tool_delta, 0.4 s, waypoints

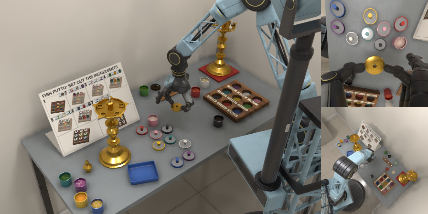R 83 1146 1427, 0 100 -1, -73 0 68, 45, tips 0 -35 159, 30 95 176, 0 33 162, -30 103 173. Base. Camera 1284, 0 63 78, 100 0 0

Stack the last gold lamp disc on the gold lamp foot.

R596521383501500498485t500512495i500500500m500482493r500505497 B500500500
